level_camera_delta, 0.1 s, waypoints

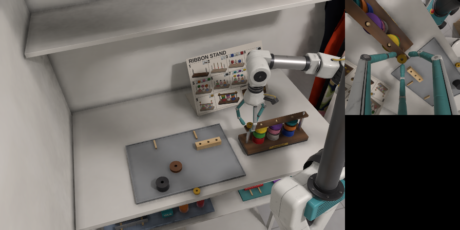R 272 985 924, 0 100 1, -86 1 -51, 40, tips 0 -27 199, 23 13 199, -23 13 199. Base. Camera 1133, -5 70 71, 100 7 0

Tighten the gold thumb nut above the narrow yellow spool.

R500501502500467500499t500500500i500500500m500500500 B500500500
